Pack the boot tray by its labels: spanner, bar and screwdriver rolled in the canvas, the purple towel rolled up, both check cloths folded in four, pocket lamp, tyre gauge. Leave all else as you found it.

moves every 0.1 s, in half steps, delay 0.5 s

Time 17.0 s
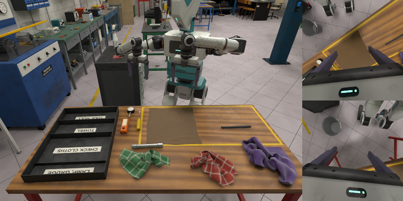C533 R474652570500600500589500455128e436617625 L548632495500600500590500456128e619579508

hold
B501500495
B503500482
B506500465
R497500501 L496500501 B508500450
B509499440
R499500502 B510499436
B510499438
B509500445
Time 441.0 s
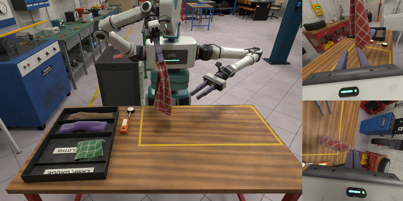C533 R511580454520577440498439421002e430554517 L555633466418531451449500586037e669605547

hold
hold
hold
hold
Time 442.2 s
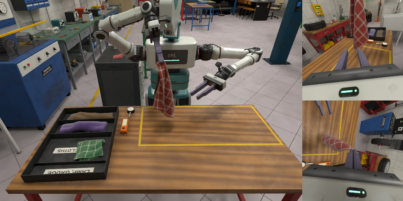C533 R511580454520577440498439421002e430554517 L555633466418531451449500586037e668605547

hold
hold
hold
hold
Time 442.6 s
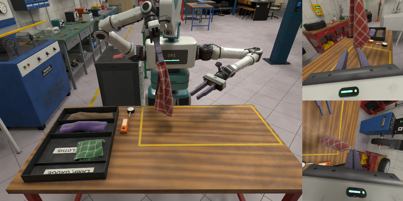C533 R511580454520577440498439421002e430554517 L555633466418531452449500586037e668605547

hold
hold
hold
hold
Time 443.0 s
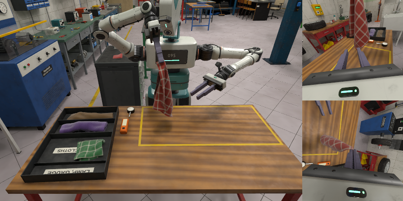C533 R511580454520577440498439421002e430554517 L555633466418531452449500586037e668605547

hold
hold
hold
hold
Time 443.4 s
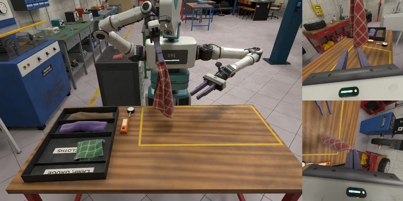C533 R511580454520577440498439421002e430554517 L555633466418531451449500586037e668605547

hold
hold
hold
hold
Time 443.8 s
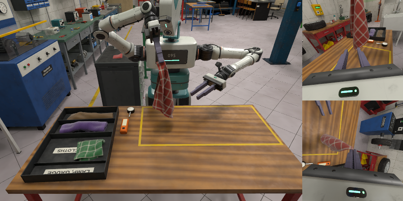C533 R511580454520577440498439421002e430554517 L555633466418531451449500586037e668605547

hold
hold
hold
hold
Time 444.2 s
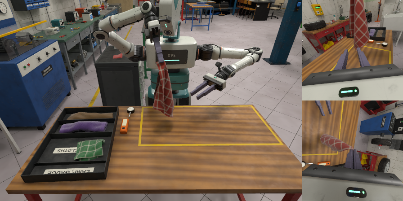C533 R511580454520577440498439421002e430554517 L555633466418531451449500586037e668605547

hold
hold
hold
hold
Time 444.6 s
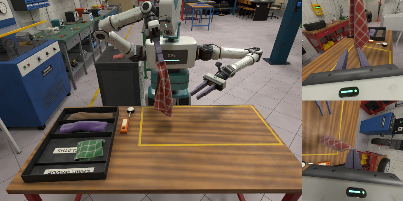C533 R511580454520577440498439421002e430554517 L555633466418531451449500586037e668605547

hold
hold
hold
hold
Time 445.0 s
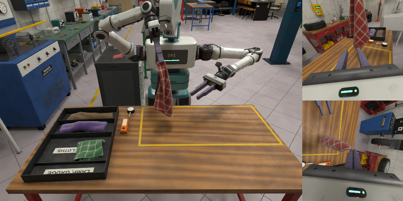C533 R511580454520577440498439421002e430554517 L555633466418531451449500586037e668605547

hold
hold
hold
hold
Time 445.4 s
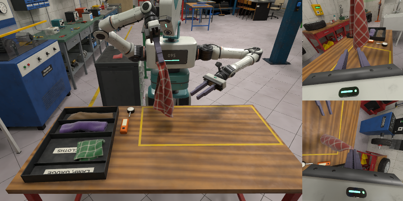C533 R511580454520577440498439421002e430554517 L555633466418531451449500586037e668605547

hold
hold
R502500501500492500500
R501500503500482500500
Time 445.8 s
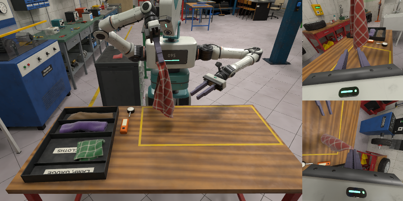C533 R511580454520577440498439421002e430554517 L555633466418531451449500586037e668605547

R501502503500476500500
R501502503500474500500
R499502502500474500500e478520501
R499500504500472500500e478520501
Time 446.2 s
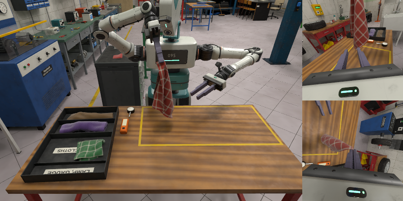C533 R511580454520577440498439421002e430554517 L555633466418531451449500586037e668605547

R499502504500470500500e482524498
R501502503500468500500e485524495
R501502504500468500500
R500502506500470500500
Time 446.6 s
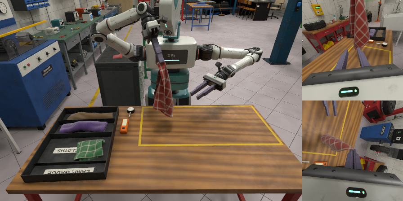C533 R511580454529577444511439422002e427558516 L555633466418531451449500586037e668605547

R498502506500470500500
R499502504502468501500
R501502504502470501500
R503502505500470500500
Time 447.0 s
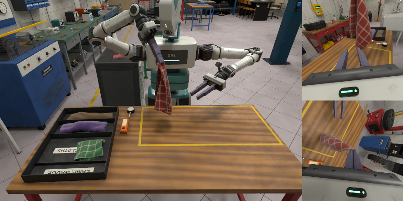C533 R511580455541577451528438427002e423563516 L555633466418531452449500586037e668605547

R502502507500470500500
R503502505500470500500
R503502505500470500500
R501502504500470500500
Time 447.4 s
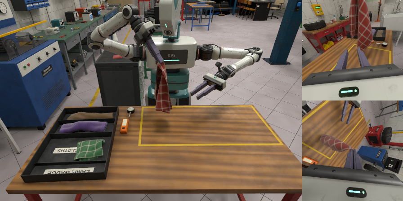C533 R510581456551577463545439435002e421568514 L555633466418531451449500586037e668605547

R501502504500468500500
R501504504500468500500
R501504504500468500500
R501500504500468500500e520500484
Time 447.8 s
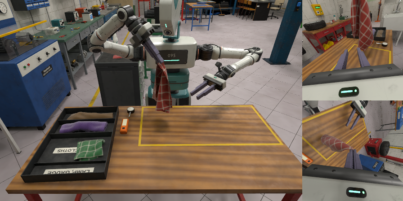C533 R510581457559577476559439447002e422571511 L555633466418531451449500586037e668605547

R499502504500470500500
R501502504499472502500
R501502503499474502500
R499502502500474500500
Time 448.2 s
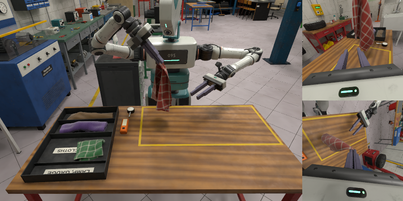C533 R510582458563577490569439463002e425574506 L555633466418531451449500586037e668605547

R499502504500476500500 L500500500
R499500504500480500500
hold
R500500500
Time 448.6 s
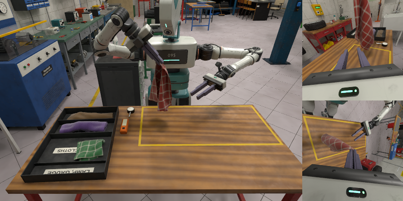C533 R510582459563577505576439480002e430574502 L555633466418531451449500586037e668605547

hold
hold
R500500500500498500500
hold
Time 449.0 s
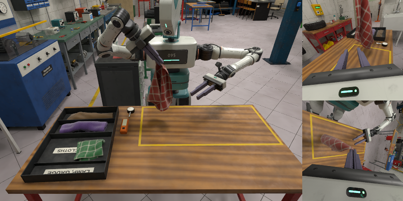C533 R510582459561577517579439494002e435574499 L555633466418531451449500586037e668605547

hold
hold
hold
hold
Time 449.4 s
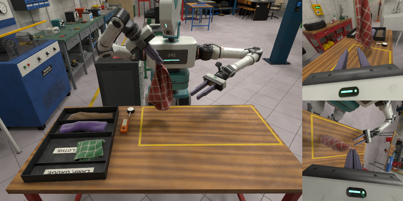C533 R510582459561577517579439494002e436574498 L555633466418531451449500586037e668605547

hold
hold
hold
hold
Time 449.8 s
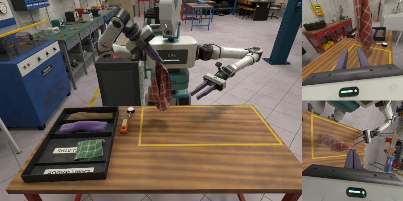C533 R510582459561577518579439495002e436574498 L555633466418531451449500586037e668605547

hold
hold
hold
hold
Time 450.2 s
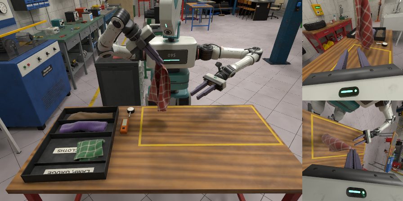C533 R510582459561577518579439495002e436574498 L555633466418531452449500586037e668605547

hold
hold
hold
hold
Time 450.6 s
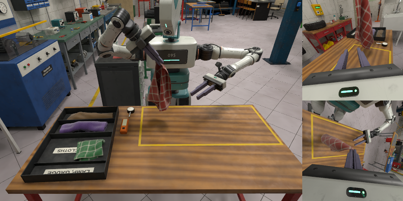C533 R510582459561577518579439495002e436574498 L555633466418531452449500586037e668605547

hold
L492502499500498500503
L479502499499498502496
L470502502499498504500
